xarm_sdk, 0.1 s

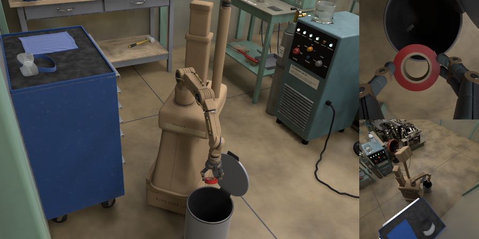R 356 249 545, 0 1 -100, -43 90 1, 53, tips 0 -38 122, 10 29 123, -10 30 123. Camera 1528 416 1711, -78 -23 -58, -31 95 5
arm.set_servo_cartesian([355.6, 249.0, 545.2, 179.6, -0.1, -154.3])
arm.set_gripper_position(428)
arm.move_thumb(0.0, -38.4, 122.2)
arm.move_index(9.7, 28.7, 123.2)
arm.move_middle(-9.7, 30.1, 123.1)

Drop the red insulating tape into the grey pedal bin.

arm.set_servo_cartesian([355.1, 249.1, 522.4, 179.6, -0.1, -154.3])
arm.set_gripper_position(308)
arm.move_thumb(0.0, -20.8, 120.1)
arm.move_index(9.7, 16.1, 120.8)
arm.move_middle(-9.7, 16.4, 120.8)
